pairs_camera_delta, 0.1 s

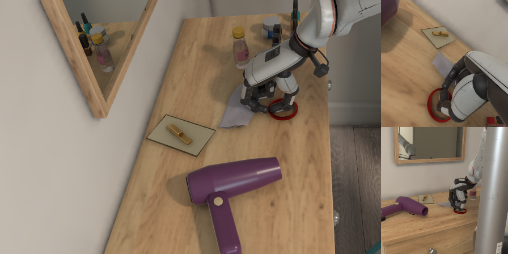R 197 -38 1086, 18 69 70, -96 -3 27, 0, tips 24 54 154, 26 78 157, 9 64 90, -14 61 80, -31 60 73. Camera 1664, -17 -69 -70

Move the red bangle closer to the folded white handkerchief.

position x=+0 y=+0 z=+0 grip=+1 thumb thumb_x=+0 thumb_y=-3 thumb_z=+0 index index_x=-1 index_y=+3 index_z=+0 middle middle_x=+0 middle_y=+0 middle_z=+0 ring ring_x=+0 ring_y=+0 ring_z=+0 little little_x=+1 little_y=+0 little_z=+0
